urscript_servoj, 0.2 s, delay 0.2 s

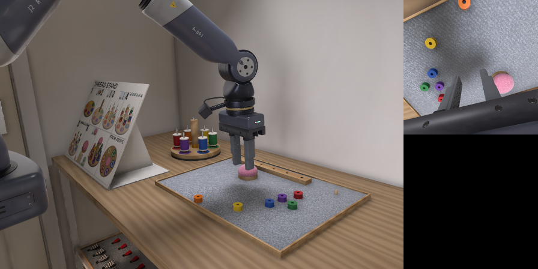R joints 27 58 71 1 48 -13, 549 -242 83, 5 -1 -100, 25 97 0, 35. Torso joints 589. Base. Camera -20 -650 333, 70 67 -25, 68 -73 -5
servoj([0.4657, 1.0130, 1.2425, 0.0154, 0.8395, -0.2260])
rq_move(174)
set_torso([0.589])
set_base([0.000, 0.000, 0.0000])

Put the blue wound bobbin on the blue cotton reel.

servoj([0.5937, 1.0899, 1.1641, 0.0095, 0.8493, -0.1951])
rq_move(176)
